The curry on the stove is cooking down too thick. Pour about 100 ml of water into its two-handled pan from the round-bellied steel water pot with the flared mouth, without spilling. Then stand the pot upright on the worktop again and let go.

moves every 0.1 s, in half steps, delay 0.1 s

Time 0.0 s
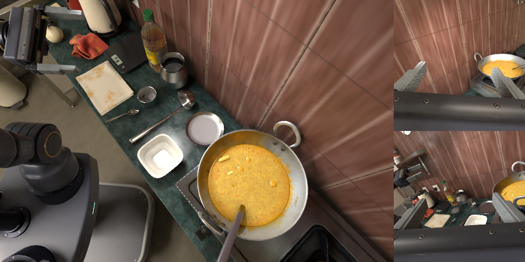C566 R456604235529507596590533471110e369567173 L438593340600507499497526404110e386569266

hold
L501506510498500502500
L502516524493500509500
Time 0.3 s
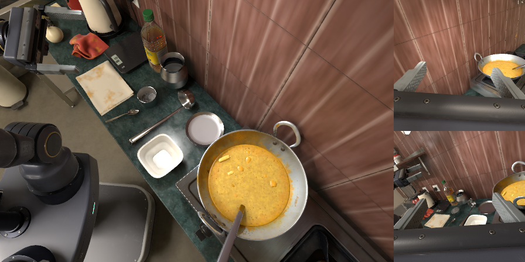C566 R456604235529507596590533471110e369567173 L438593341600507499497526404110e386569266

R498498502 L510534543487498515500
R498498502 L518554565482496524500
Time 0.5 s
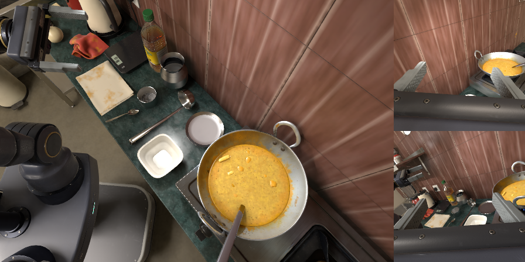C566 R456604234529507596590533471110e369567173 L438595344599511499496523403110e387568269

L525566576479494530500e521474580
L531570578479492532500e523480576
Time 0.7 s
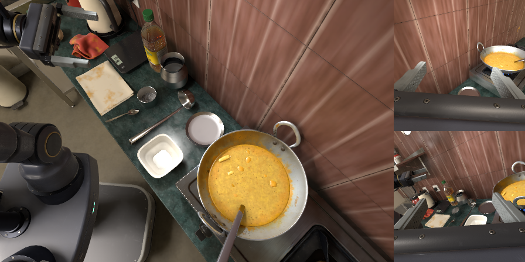C566 R456604235529507596590533471110e369567173 L440600349598518499496518402110e387565276

L541570573481488532500e518486567
L546570568483484534500e515490559
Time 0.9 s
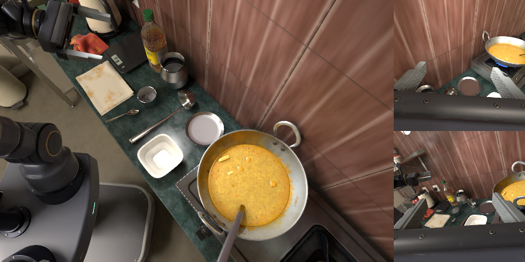C566 R456604235529507596590533471110e369567173 L445609359595532500497507400110e390563285

L554570559487482533500
L559570551489480531500
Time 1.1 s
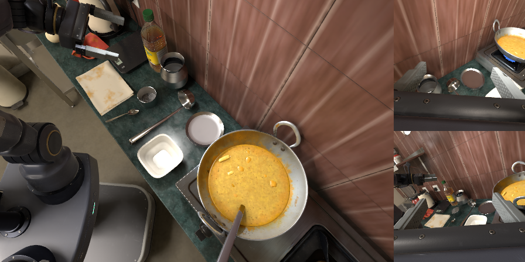C566 R456604235529507596590533471110e368567173 L450617366590544503502501400110e392561292

L564570540493476531500
L567570534495472531500
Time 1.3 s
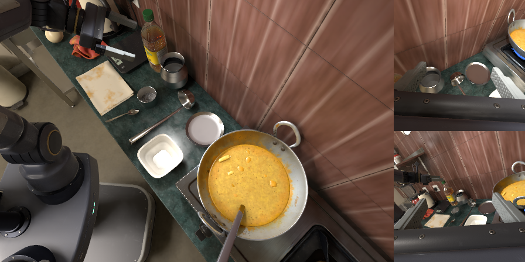C566 R456604235529507596590533471110e369567173 L457625372584554507510497401110e392561297

L570570524498470526500e515500531
L570574518504468524500e519500532
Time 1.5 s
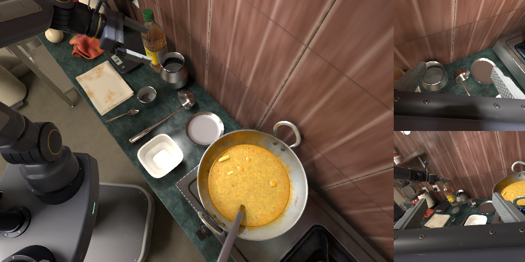C566 R456604235529507596590533471110e369567173 L465633375576563514520497402110e393561301

L559576509508464517500
L547574504513462509500
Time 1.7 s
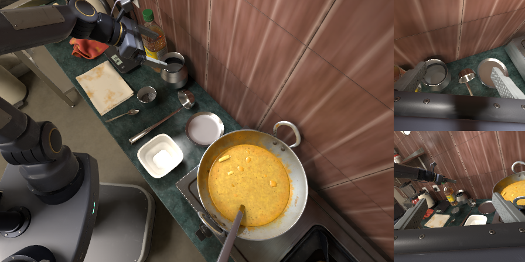C566 R456604235529507596590533471110e369567173 L473641377569569524531501405110e395561305

L526556500514468501500
L504534498510480497500
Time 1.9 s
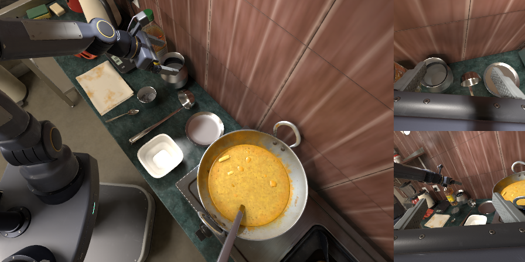C566 R456604235529507596590533471110e369567173 L477649377563569536544506410110e396561310

L490522497508486495500
L490524497508488495500
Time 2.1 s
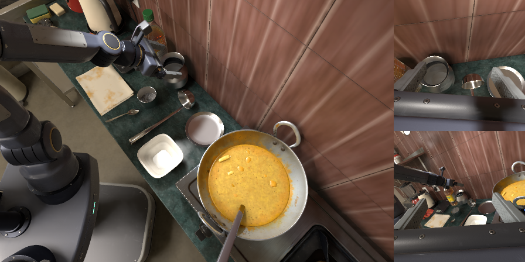C566 R456604235529507596590533471110e369567173 L477652377562567542550508414110e395561315

L491528495508488495500
L490528499509488493500
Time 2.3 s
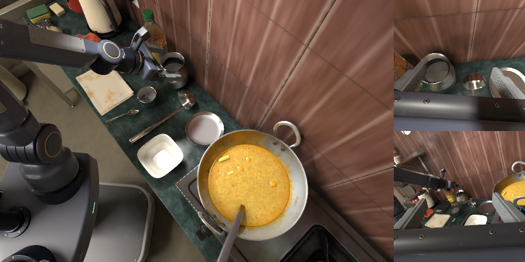C566 R456604235529507596590533471110e369567173 L476655376561564546554510416110e390563322

L480534502513484487500
L472540503514482479500
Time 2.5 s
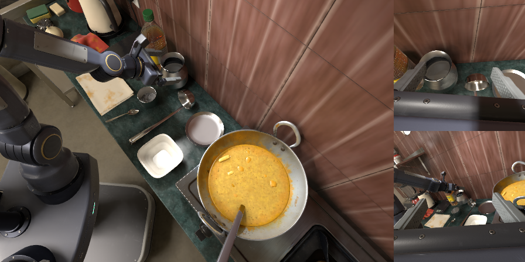C566 R456604235529507596590533471110e369567173 L475657376560562550557511418110e390564327

L466546507516484472500
L467544513515484469500
